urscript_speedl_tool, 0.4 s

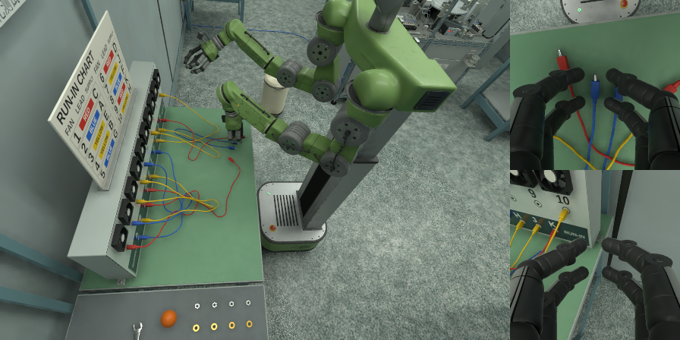R -219 723 1044, -76 56 -34, -40 1 92, 15, tips 18 -16 147, 18 15 147, -18 16 146, -18 -16 147. L 16 897 787, 18 98 -1, -8 0 -100, 22, tips 18 19 146, 18 -19 147, -18 -19 147, -18 19 147. Base. Camera 941, 9 82 56, 99 -11 0

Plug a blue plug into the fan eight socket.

speedl(in_tool([0.000, 0.000, 0.000, 0.00, 0.00, 0.00]), a=5) # right
rq_move(225) # right
set_thumb([0.000, 0.000, 0.000]) # right
set_index([0.000, 0.000, 0.000]) # right
set_middle([0.000, 0.000, 0.000]) # right
set_ring([0.000, 0.000, 0.000]) # right
speedl(in_tool([0.001, 0.000, 0.010, 0.00, 0.01, 0.01]), a=5) # left
rq_move(210) # left
set_thumb([0.000, 0.000, 0.000]) # left
set_index([0.000, 0.000, 0.000]) # left
set_middle([0.000, 0.000, 0.000]) # left
set_ring([0.000, 0.000, 0.000]) # left
set_base([0.000, 0.000, 0.000])
